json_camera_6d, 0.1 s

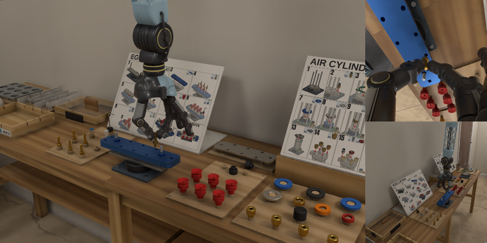R -78 31 1217, 0 93 36, 89 -17 43, 3, tips 0 -15 175, 30 95 176, 0 11 178, -30 95 177. Base. Camera 1381, -1 -93 -36
{"arm": {"position": [-0.078, 0.031, 1.217], "rotation": [-0.465, -0.319, 0.826, 0.885, -0.172, 0.432], "gripper": 0.003, "thumb": [0.000, -0.015, 0.175], "index": [0.030, 0.095, 0.176], "middle": [0.000, 0.011, 0.178], "ring": [-0.030, 0.095, 0.177]}, "base": [0.000, 0.000, 0.000]}

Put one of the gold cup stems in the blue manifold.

{"arm": {"position": [-0.078, 0.033, 1.218], "rotation": [-0.465, -0.316, 0.827, 0.885, -0.200, 0.421], "gripper": 0.000, "thumb": [0.000, -0.009, 0.173], "index": [0.030, 0.096, 0.176], "middle": [0.000, 0.001, 0.173], "ring": [-0.030, 0.095, 0.177]}, "base": [0.000, 0.000, 0.000]}
